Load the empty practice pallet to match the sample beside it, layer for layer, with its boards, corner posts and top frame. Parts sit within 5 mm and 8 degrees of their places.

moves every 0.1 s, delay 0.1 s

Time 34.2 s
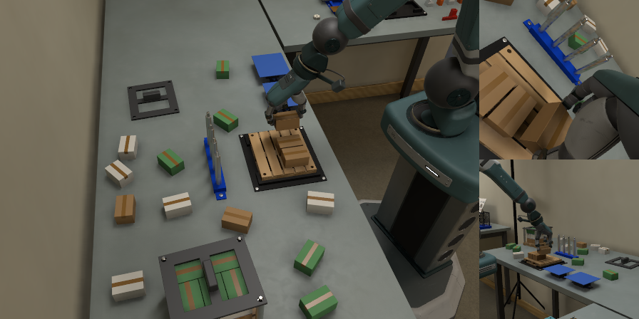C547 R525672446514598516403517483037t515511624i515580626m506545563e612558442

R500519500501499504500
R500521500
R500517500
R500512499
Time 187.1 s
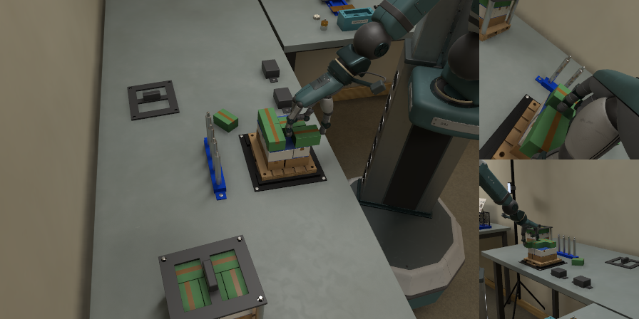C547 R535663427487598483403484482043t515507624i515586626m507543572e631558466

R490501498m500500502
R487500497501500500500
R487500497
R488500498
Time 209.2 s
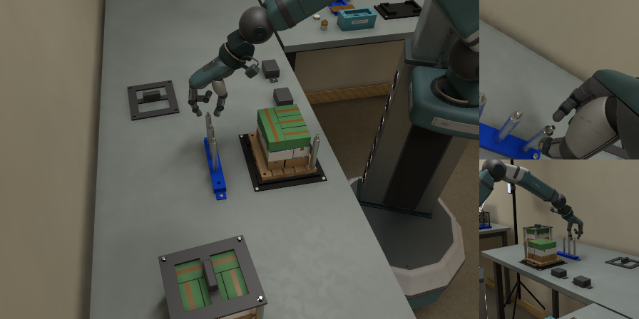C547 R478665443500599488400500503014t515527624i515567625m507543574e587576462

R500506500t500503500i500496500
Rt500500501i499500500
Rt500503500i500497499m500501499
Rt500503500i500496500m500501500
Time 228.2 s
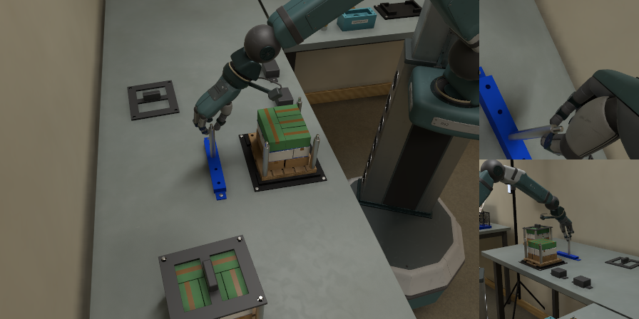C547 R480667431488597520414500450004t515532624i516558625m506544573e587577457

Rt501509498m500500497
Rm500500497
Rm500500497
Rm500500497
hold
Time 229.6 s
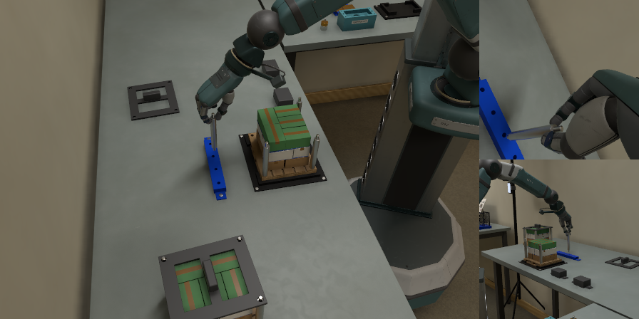C547 R482658432488597520414500450003t515533624i516557625m506545563e592574458

R542494530501503500500
R541498530501504499500
R530506523
R519512514500502499500
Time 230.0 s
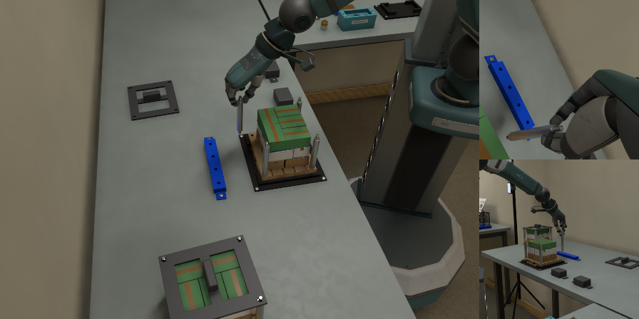C547 R499655444488597521411499454003t515533624i516557625m506545563e607565463

R510513506
R505509502
R502505500
R501503500
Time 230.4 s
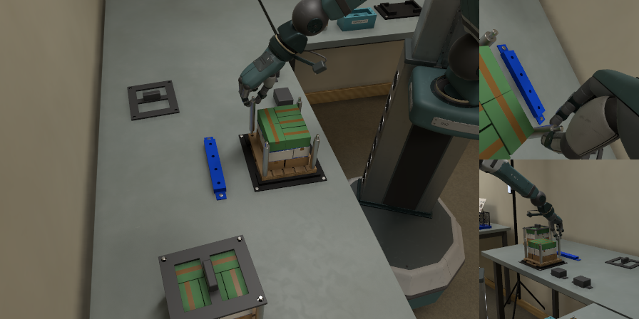C547 R505660447489597521410500456003t515533624i516557625m506545563e610564464

R500501500
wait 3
R500500500
R500501500
R500502501
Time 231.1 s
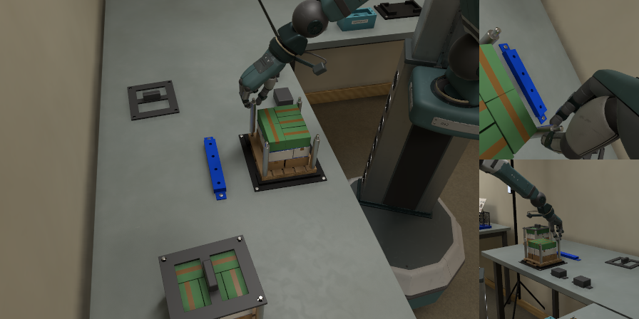C547 R505661447490597521410500456003t515533624i516557625m506545563e610564464

R500502501
hold
R500502500
R500502500
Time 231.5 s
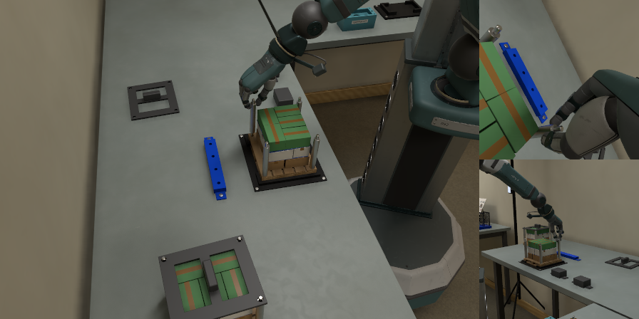C547 R505662448490597521410500456003t515533624i516557625m506545563e609564464

R500502500
R500502500
R500502500
R500502500
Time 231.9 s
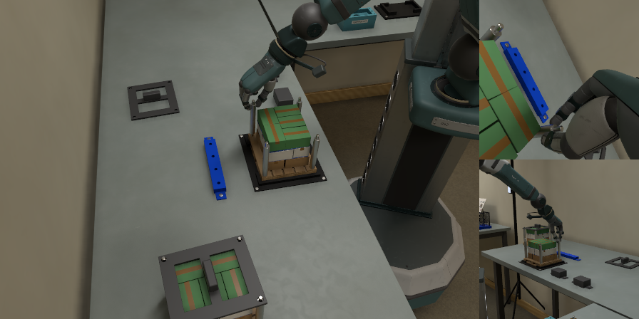C547 R505663448490597521410500456003t515533624i516557625m506545563e609564464

R500503500
R500503500
R500503500t502509497i501493498
R500503500t501505499i501497499
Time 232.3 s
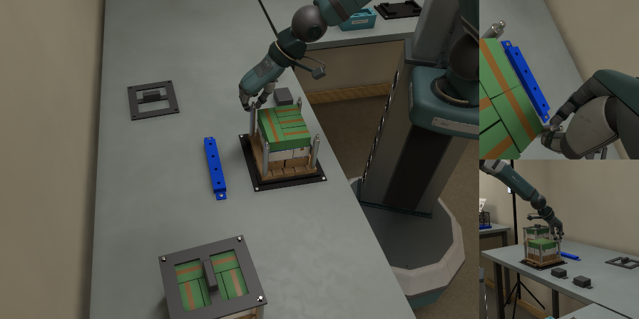C547 R505664448490597521410500456003t515533624i516557625m506545563e608564464

Rt500499500i500499500
Rt500497500i500502500
Rt500496500i500503500
Ri500503500
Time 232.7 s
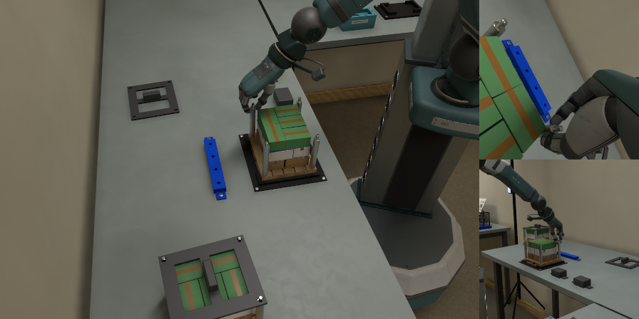C547 R505665448490597521410500456005t515531624i516559625m506545563e608564464

Ri500503500m500500502
Ri499503500m500499505
Ri499503500m500497506
Rm500499506
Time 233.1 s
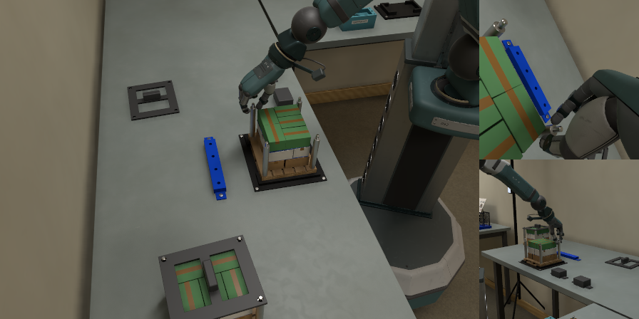C547 R505665448490597521410500456009t515529624i516563625m506545565e608564464

hold
Rm500501504
Rm500500502
Rm500500502
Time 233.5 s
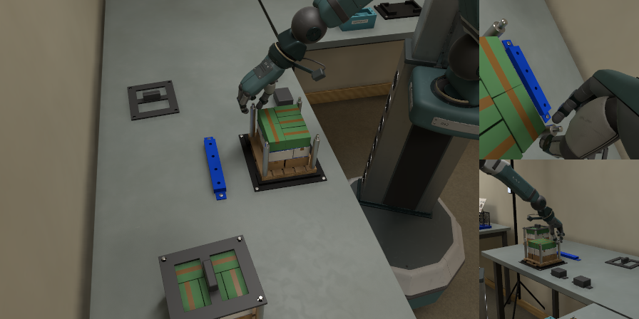C547 R505665448490597521410500456010t515529624i515565625m507543572e608564464

R500492500m500500502
R501478500
R501468500
R501466500
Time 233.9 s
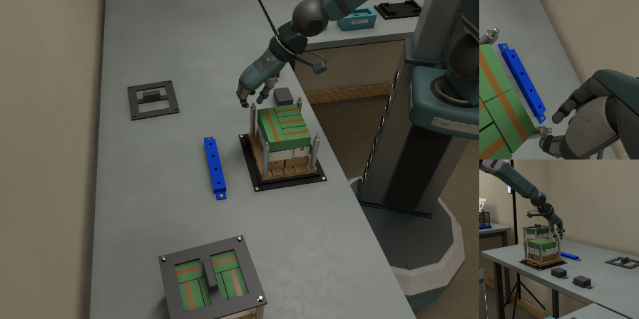C547 R505658448490597521410500456010t515529624i515565625m507543574e610563464

R500475500
R500488500
hold
hold
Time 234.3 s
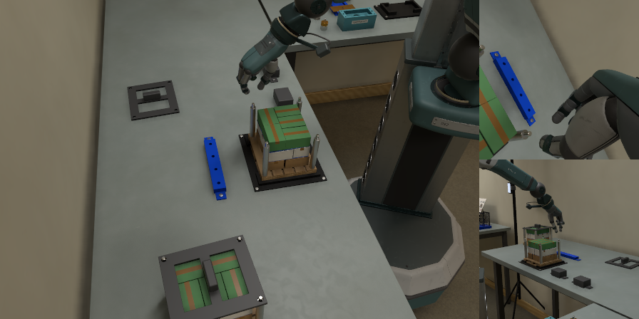C547 R505650447490597521410500456010t515529624i515565625m507543574e615562465

B501500499
B507500489
B518500472
R499500500 B529499455
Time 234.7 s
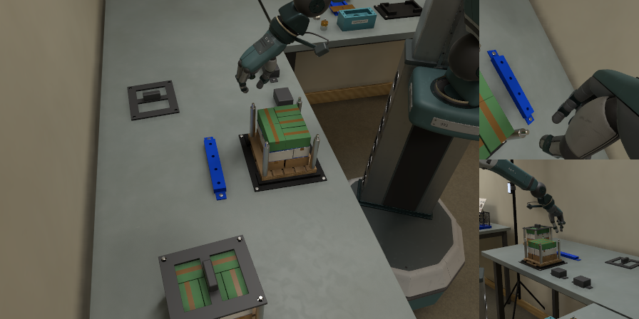C547 R504649449490597521409500458010t515529624i515565625m507543574e614562464

B535498446
B535498447
B529499456
B519499472
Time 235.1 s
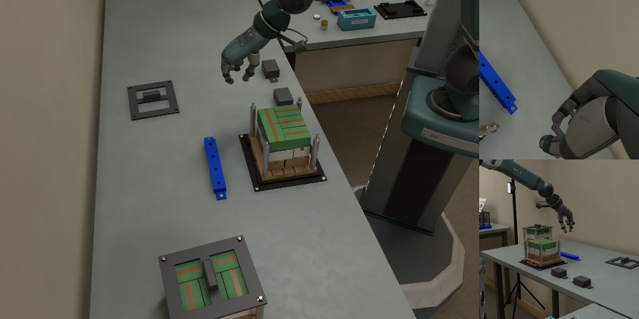C547 R495650457494597523404500472010t515529624i515565625m507543574e607562456

B508500488
R501500500
hold
hold
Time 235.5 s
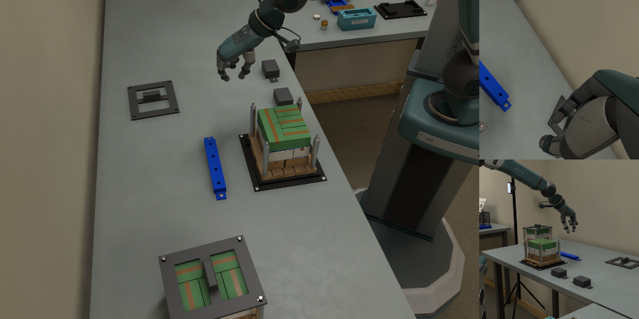C547 R494650459494597523403500476010t515529624i515565625m507543574e604562453

hold
hold
R489505506501500500500t500490500i500510500
R476511513t500479500i500520500
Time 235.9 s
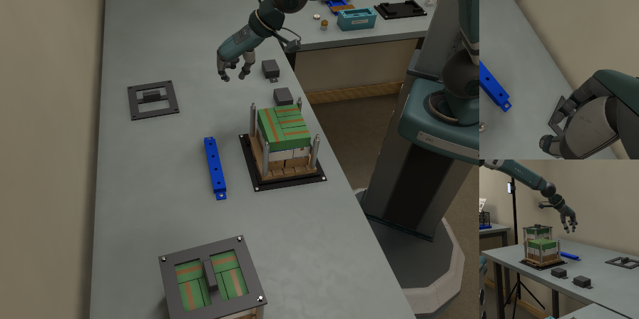C547 R493650459494597523403500476011t515529624i515565625m507543574e604562453

R465517519502501501500
R458520524503501502500t500489500
R454522526
R452523527503500501500
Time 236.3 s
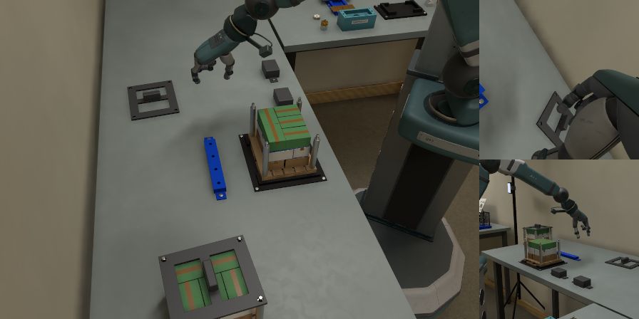C547 R474659470494596526403500477040t515509624i515584625m507543574e585571457

R452523527504500502500
R452523526503499502500
R452523526503499502500
R452523527503499502500
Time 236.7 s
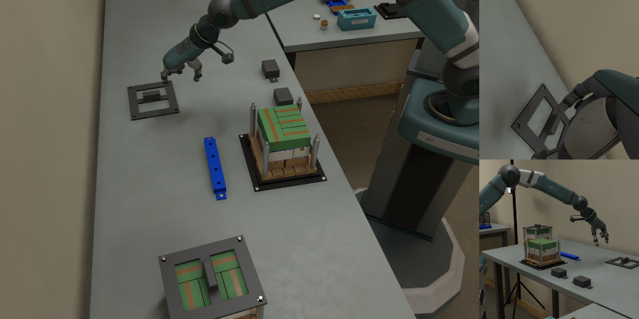C547 R456667480493595530403501476041t515508624i515585625m507543574e570583460

R454522526503499502500
R457521524503499502500
R467521518
R479520511502499502500
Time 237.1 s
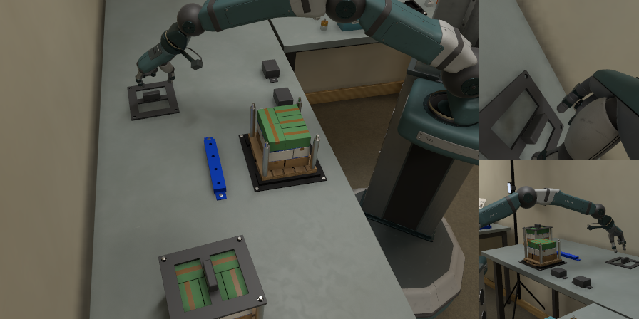C547 R437677491492594534403501476041t515508624i515585625m507543574e555606466

R490512505
hold
R500499501
hold
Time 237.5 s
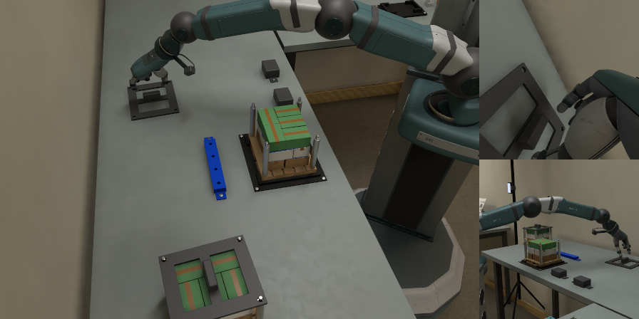C547 R433681493491593535403500475041t515508624i515585625m507543574e550616467

R500501500
R500507500
R500513499
R500515500
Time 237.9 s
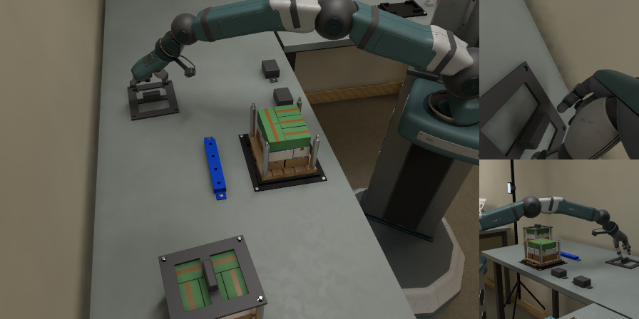C547 R433683493490593535403500475041t515508624i515585625m507543574e550617467

R500513500t500506500i500495500
R500509500
R500505500
Rt500503500i500497500
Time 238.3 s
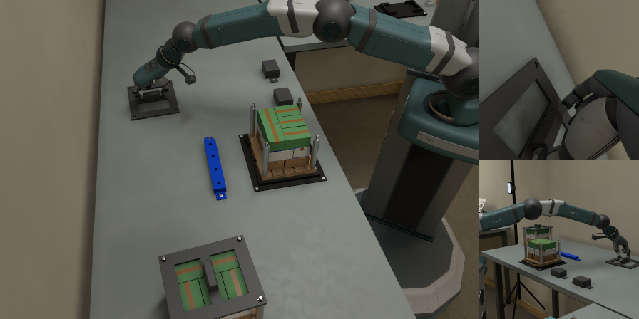C547 R433688493490593535403500475034t515513624i515580625m507543574e550619468

R500501500t500501500i500499500
Rt500502500i500496500
Rt500507500i500492500m500500497
Rt501510499i501489499
Rm500500497
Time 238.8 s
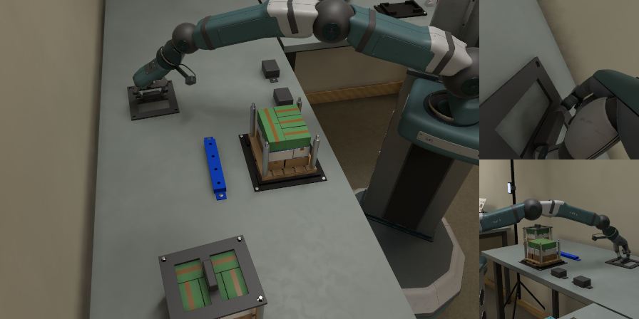C547 R433689493490593535403499475030t515515624i515577625m507543573e549619468

Rt501512498i501489498m500500497
Rm500500497
Rm500500497
R501498500m500500497
R501486500
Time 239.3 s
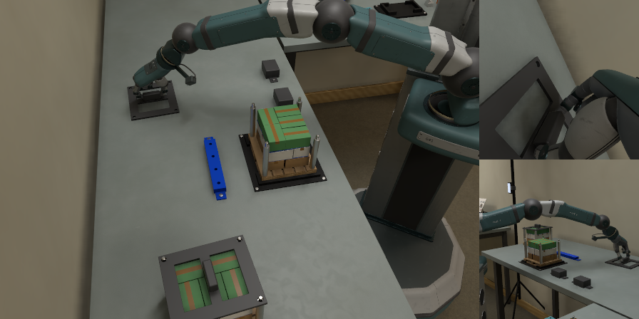C547 R433689493490593535403500475028t515516624i515576625m507543568e549619468

R501472500m500500497
R508465500500501499500
R519467501
R537470504499502498500t500511499m500501498
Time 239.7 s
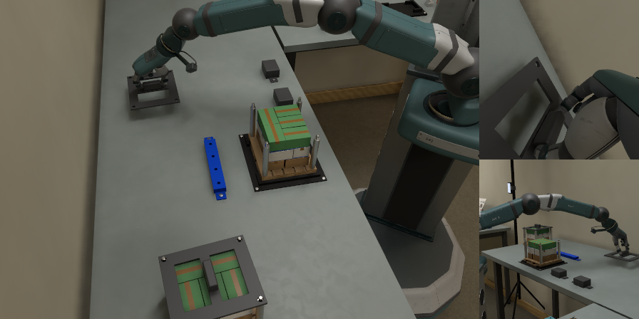C547 R435677493491593535403500475028t515517624i515576625m507543564e552613467

R553473505499503497500
R560475505499503496500
R562477505499503495500
R561477506499503495500
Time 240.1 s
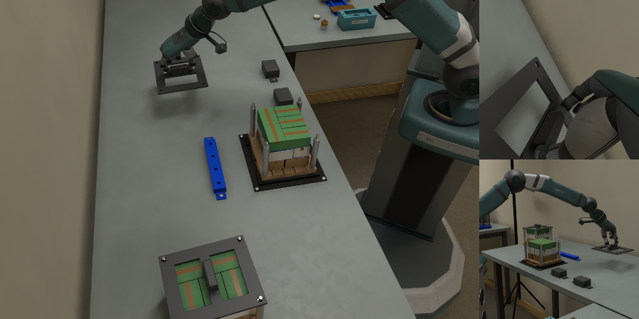C547 R458666494496594534402503479029t515516624i515576625m507544563e566588466

R559476507499504496500
R550480506499504496500
R537486506499503496500
R519493504
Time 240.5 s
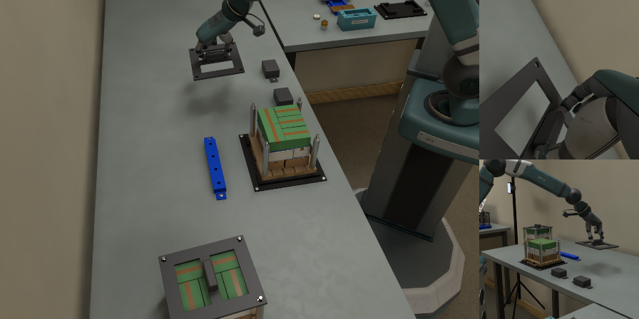C547 R482657496502594533402507484029t515516624i515576625m507544563e585571464

R506497502
hold
hold
B501500501
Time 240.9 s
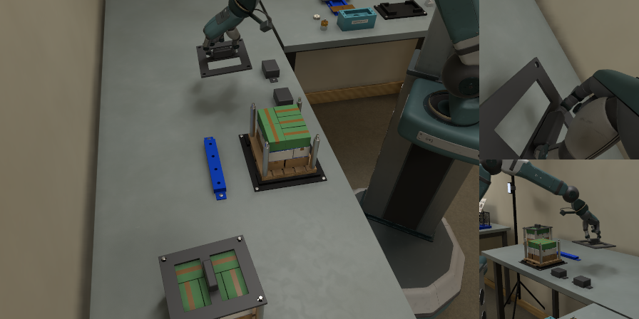C547 R485656497504594533402509485029t515516624i515576625m507544563e589569464

B508500509
R500500500 B521500523
R499500497 B535501538
B547502551
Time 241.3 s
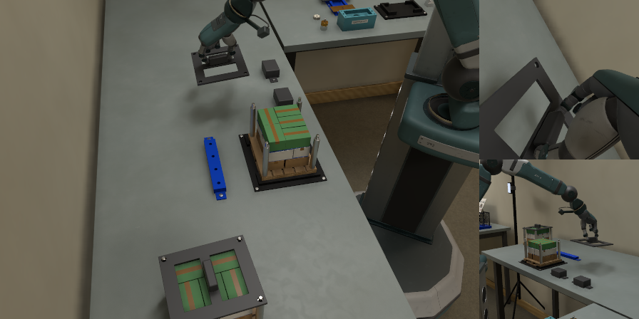C547 R481656485502594533402509480029t515516624i515576625m507544563e587569458

B555503559
B558503562
B555503560
R501499500 B550503554
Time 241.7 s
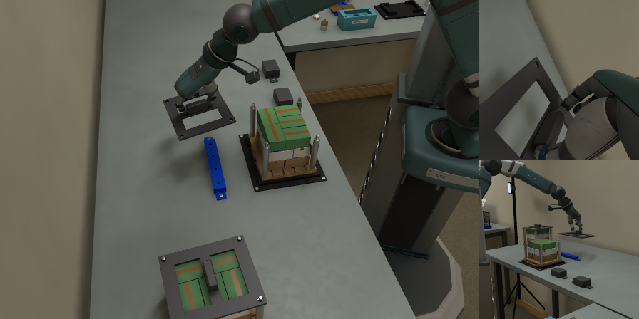C547 R471656433496594533408509463029t515516624i515576625m507544563e581569429

B541502544
B528501529
R500500502 B513500513
R500499504
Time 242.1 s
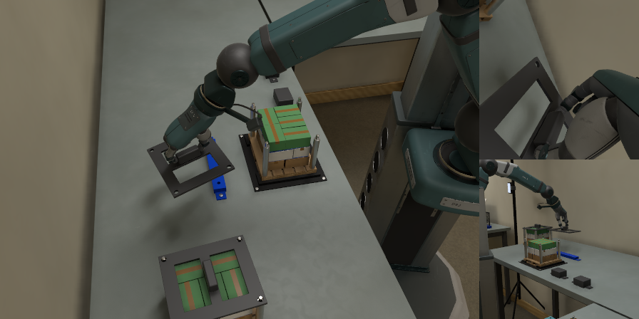C547 R470656400492594532413509452029t515516624i515576625m507544563e579569405

hold
hold
hold
hold
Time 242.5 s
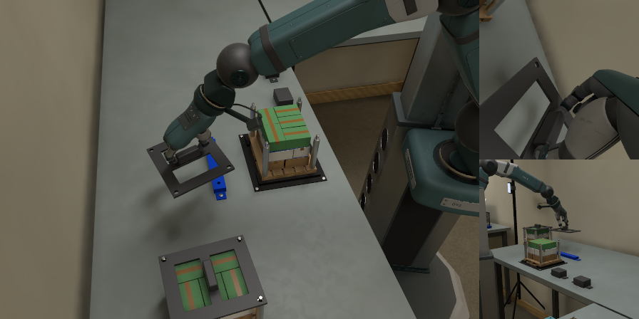C547 R470656400492594532413509452029t515516624i515576625m507544563e579569404

R500500500
hold
hold
hold
R514495508500501501500
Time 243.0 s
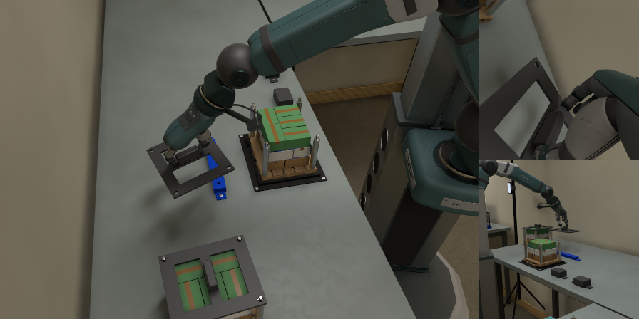C547 R470656400492594532413509452029t515516624i515576625m507544563e579569404

R528490517500503502500
R539486525500505502500
R543485528500506502500
R546487530500506502500
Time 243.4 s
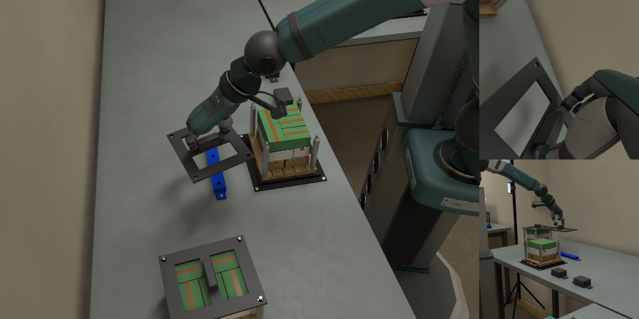C547 R482652408491594533410506457029t515516624i515576625m507544563e590564406

R548490531500507502500
R548494532500508502500
R548498532501508502500
R549500533501509502500
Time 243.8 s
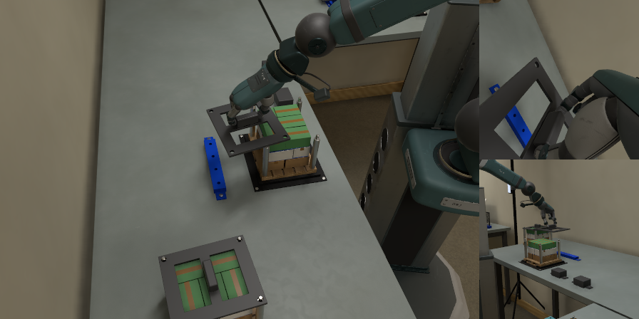C547 R506648422490594534405502468029t515516624i515576625m507544563e616558407

R547502532501510502500
R537509525501508501500
R524516518501506500500
R512514511
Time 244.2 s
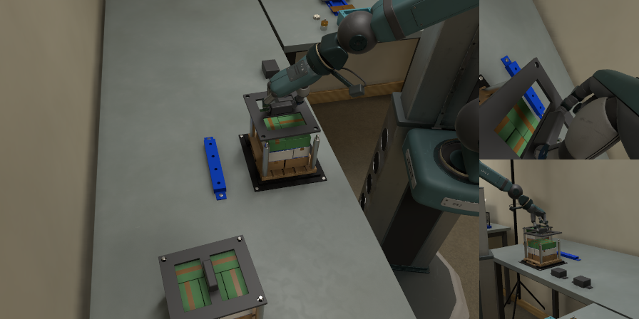C547 R521651431491593535402499478029t515516624i515576625m507544563e628558405

R504508506
hold
R500501501
hold
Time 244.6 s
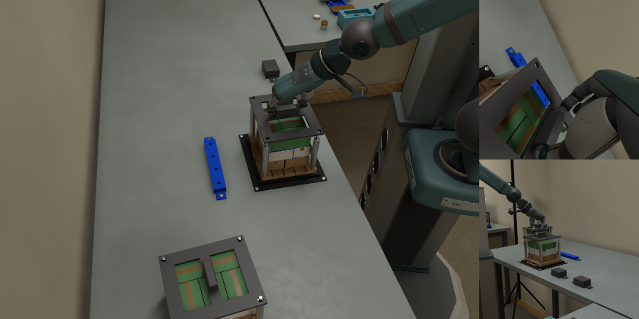C547 R523654433492593536402499480029t515516624i515576625m507544563e627558405

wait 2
R499501500
R499502500499501500500
R500503500
R500503500
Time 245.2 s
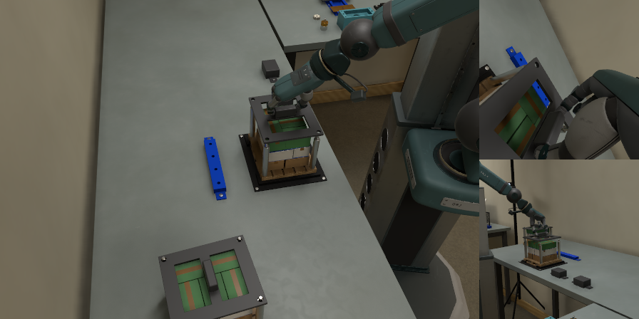C547 R523655433493593536402499481029t515516624i515576625m507544563e627558405

R500503500
R500504500
R500504500
R500505500
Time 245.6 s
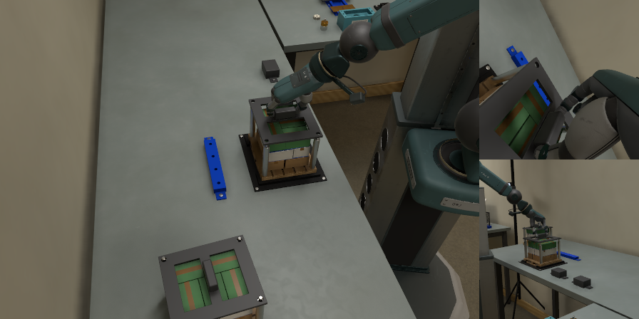C547 R523656433493593535402499481029t515516624i515576625m507544563e626558405

R500505500
R500505500t500509499i501491499
R500503500t500503500i500497500
R500501500t500499500i500501500
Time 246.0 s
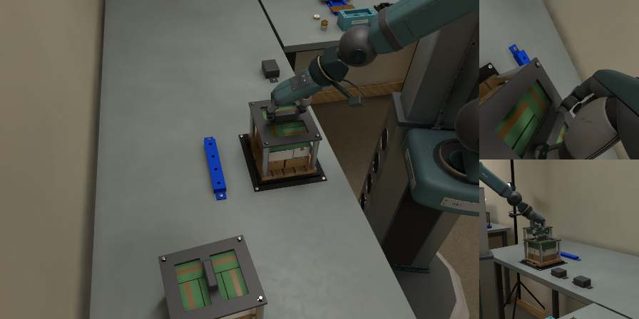C547 R523659434493593535402499481029t515516624i515576625m507544563e624558405

Rt500497500i500503500
Rt500495500i500505500
Rt500495500i500506500m500499505
Ri500503500m500498507
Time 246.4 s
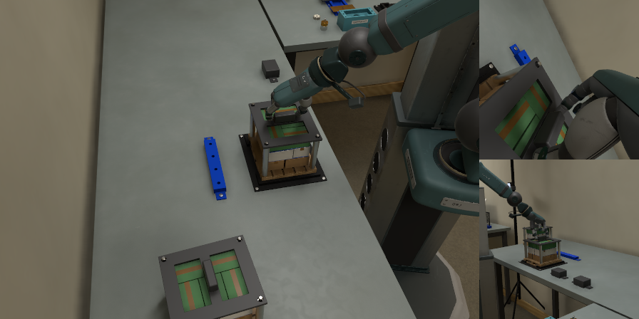C547 R523659434493593535402499481036t515512625i515581625m507544563e624558405

Rt500499500i500501500m500499507
Rm500500506
hold
Rm500501503
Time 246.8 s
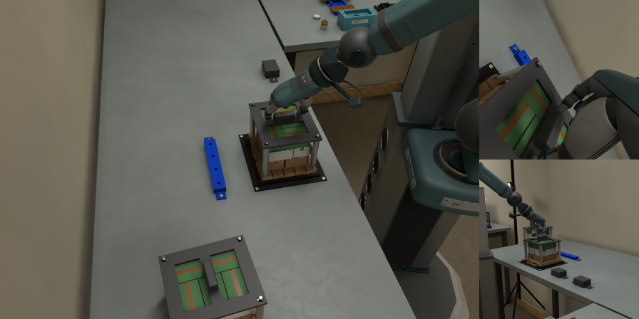C547 R523659434493593535402499481038t515510625i515583625m507543572e624558405

hold
hold
R500487500t500489500i500511500
R500474500t500480499i500519499
R500465500t500481498i500517499
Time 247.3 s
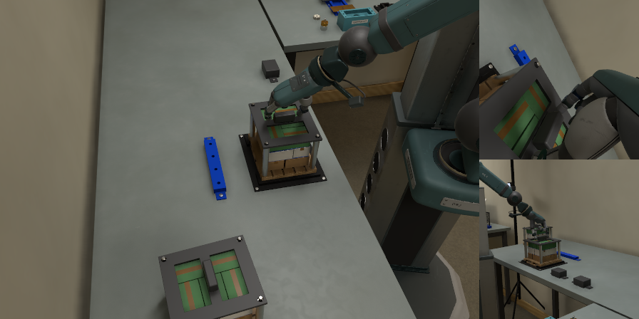C547 R522657434493593535402499481042t515508625i515586626m507544574e625558405

R500461500t500488498i500511498
R500463500
R501469500
R501482500
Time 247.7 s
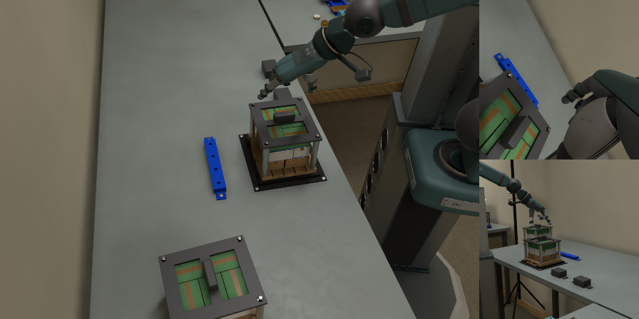C547 R523641433492593535402499481071t515488623i515604624m507544574e634559403

hold
R499500501
hold
hold
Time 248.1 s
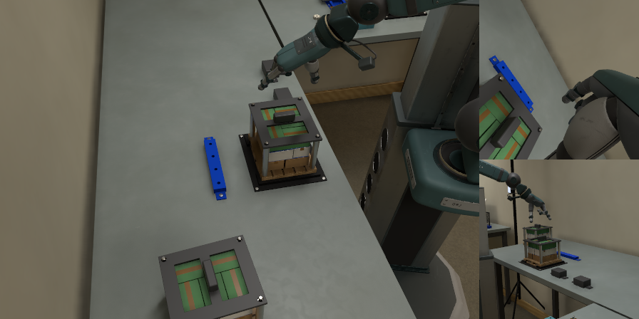C547 R523636433493593535402499481072t515488623i515605623m507544574e636559402

hold
hold
hold
hold
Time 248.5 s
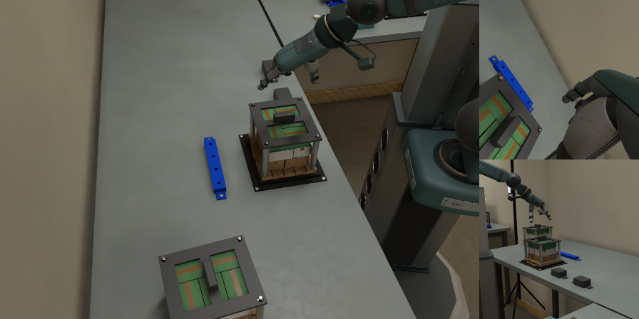C547 R523636434493593535402499481072t515488623i515605623m507544574e636559402

hold
hold
hold
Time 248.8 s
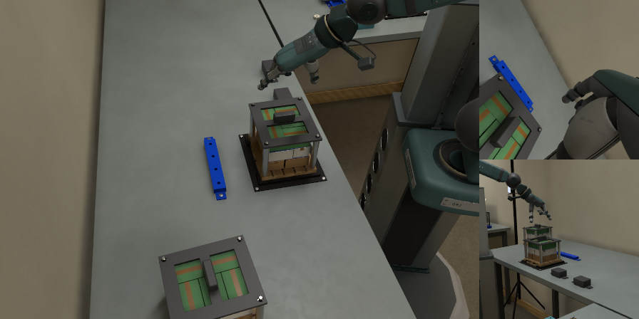C547 R523636434493593535402499481072t515488623i515605623m507544574e636559402

hold
hold
hold
hold
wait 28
done
